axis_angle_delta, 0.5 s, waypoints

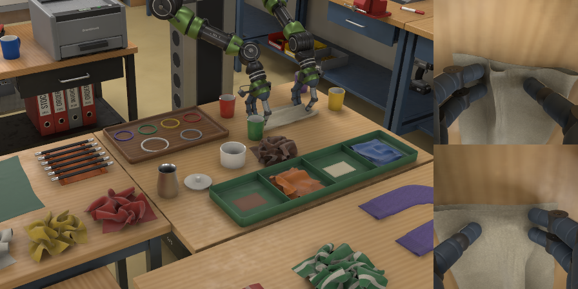R 336 -30 17, 0 1 -100, -100 0 0, 48, tips 0 -35 145, 12 31 146, -12 31 146. L 334 181 18, 0 -11 -99, 100 5 -1, 39, tips 0 27 145, 12 -31 145, -12 -27 147. Base. Camera 1860 -1159 1003, -73 46 -50, 52 85 1

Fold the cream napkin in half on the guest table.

right position: -0.4 0.0 -0.2; rotation: -0.56 0.77 0.32 0.1; gripper: 2.8; thumb: 0.0 1.6 -0.4; index: 0.0 -1.1 -0.2; middle: 0.0 -1.1 -0.2
left position: -0.3 0.0 -0.2; rotation: 0.43 0.17 0.89 0.4; gripper: 2.8; thumb: 0.0 -0.9 -0.2; index: 0.0 0.4 0.0; middle: 0.0 0.7 -0.1
base: 0.0 0.0 0.0
